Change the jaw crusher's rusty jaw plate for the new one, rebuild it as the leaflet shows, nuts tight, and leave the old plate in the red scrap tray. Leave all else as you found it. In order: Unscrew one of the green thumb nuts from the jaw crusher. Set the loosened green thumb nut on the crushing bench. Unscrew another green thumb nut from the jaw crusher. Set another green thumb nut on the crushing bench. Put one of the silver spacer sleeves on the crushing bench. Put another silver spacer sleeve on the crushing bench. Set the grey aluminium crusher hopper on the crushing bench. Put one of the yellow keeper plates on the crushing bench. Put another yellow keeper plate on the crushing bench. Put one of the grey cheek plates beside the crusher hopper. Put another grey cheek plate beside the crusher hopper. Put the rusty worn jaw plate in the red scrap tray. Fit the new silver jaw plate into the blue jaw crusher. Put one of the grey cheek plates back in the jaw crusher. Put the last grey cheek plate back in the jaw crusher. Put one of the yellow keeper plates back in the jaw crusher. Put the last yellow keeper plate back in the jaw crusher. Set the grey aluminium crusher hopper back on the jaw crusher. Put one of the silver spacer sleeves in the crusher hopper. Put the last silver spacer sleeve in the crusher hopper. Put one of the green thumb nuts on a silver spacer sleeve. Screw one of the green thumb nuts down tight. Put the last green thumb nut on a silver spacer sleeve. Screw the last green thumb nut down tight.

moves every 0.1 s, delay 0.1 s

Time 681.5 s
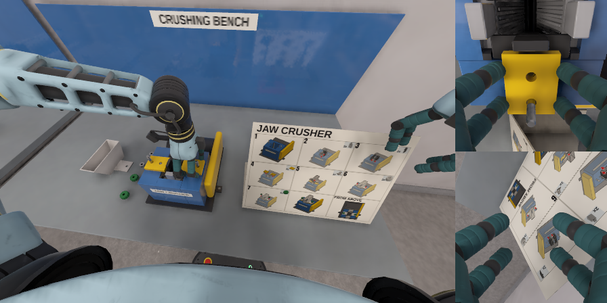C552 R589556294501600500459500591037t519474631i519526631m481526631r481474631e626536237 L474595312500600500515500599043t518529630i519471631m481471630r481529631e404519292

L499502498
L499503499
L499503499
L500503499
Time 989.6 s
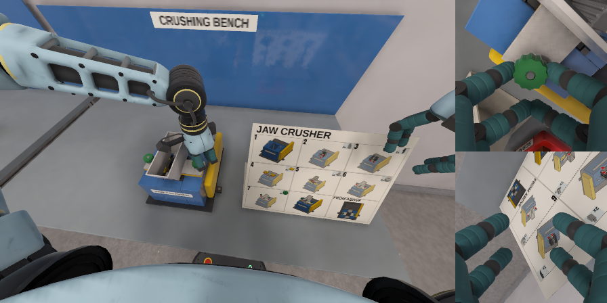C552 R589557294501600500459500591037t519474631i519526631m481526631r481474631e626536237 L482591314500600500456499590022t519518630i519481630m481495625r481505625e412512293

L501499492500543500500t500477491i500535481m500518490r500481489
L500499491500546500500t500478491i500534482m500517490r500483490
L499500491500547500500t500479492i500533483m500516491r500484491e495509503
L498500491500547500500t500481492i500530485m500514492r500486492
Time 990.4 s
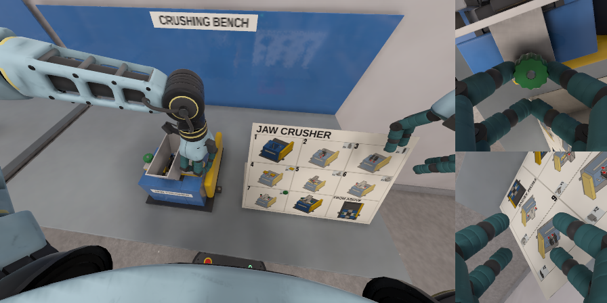C552 R589557294501600500459500591037t519474631i519526631m481526631r481474631e626536237 L482591309500600500557500582022t519519630i519481631m481495626r481506626e409517295

L496500496500524500500i500523491m500507497r500492496
Lt500486495i500522491r500493496
Lm500506497
Lt500487495i500520492m500505497r500494497
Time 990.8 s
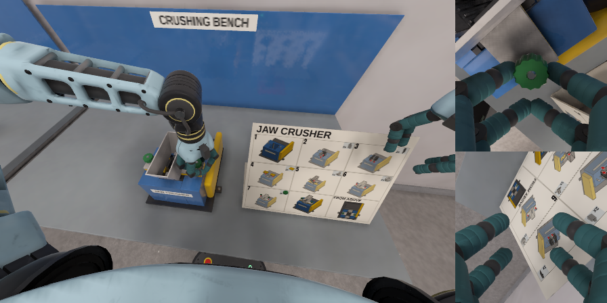C552 R589557294501600500459500591037t519474631i519526631m481526631r481474631e626536237 L481591309500600500573500568023t519519630i519481631m481494626r481506626e408518295

Lt500487496m500505498
L499500499500497500500t500490497i500515495m500504498r500496498
L500500501500485500500t500497499i500505498m500501499r500499499
L502500503500470499500t500501500i500499500m500499500r500501500e504497501
L502500504500460499500t500503500i500497500m500497500r500503500
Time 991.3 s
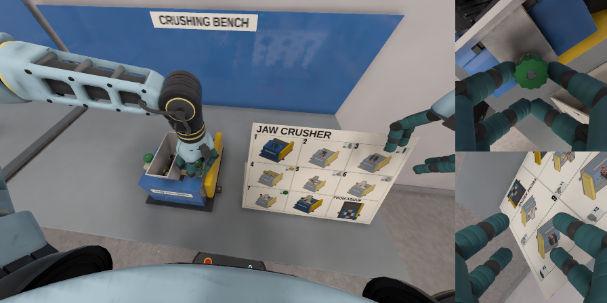C552 R589557294501600500459500591037t519474631i519526631m481526631r481474631e626536237 L481591309500600500567500575025t519520631i519480631m481493626r481507627e409517295

L502500505500455500500t500504500i500495500m500495501r500505501
L501500506500454500500t500509500i500491500m500485503r500515503e506494500
L500500506500453500500t500509500i500493500m500484503r500516503
L500500506500453500500t500503500i500497500m500486503r500514503
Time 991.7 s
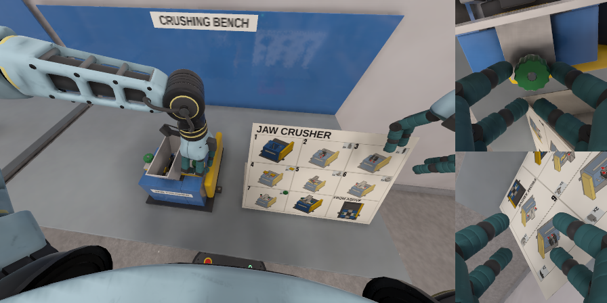C552 R589557294501600500459500591037t519474631i519526631m481526631r481474631e626536237 L482591311500600500521500598038t519527631i519473631m481485628r481515628e410515295

L500500506500453500500m500491502r500509502e506493499
L499499507501453500500
L497498506501456500500m500497501r500503501
L497499504500468500500
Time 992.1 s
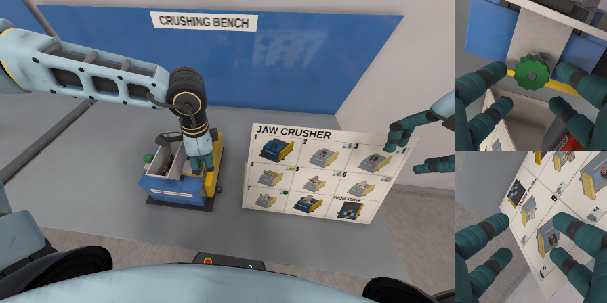C552 R589557294501600500459500591037t519474631i519526631m481526631r481474631e626536237 L483591313500600500467500595041t519529631i519472631m481474631r481526631e412512294

hold
Lm500499500r500501500
hold
hold
